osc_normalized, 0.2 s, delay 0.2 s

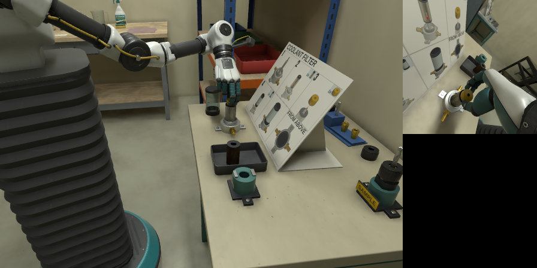R 561 -227 116, 0 0 -100, -27 -96 0, 24, tips 15 26 124, 25 65 125, 6 65 126, -10 42 56, -22 42 51. Base. Camera 109 -951 491, 36 78 -52, 90 -43 -2

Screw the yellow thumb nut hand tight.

[0.004, 0.004, 0.000, 0.001, 0.001, 0.190, 0.51, -0.006, -0.095, 0.025, 0.012, 0.050, 0.012, 0.000, 0.050, 0.019, 0.001, -0.006, 0.000, 0.000, 0.000, 0.000, 0.000, 0.000, 0.000]
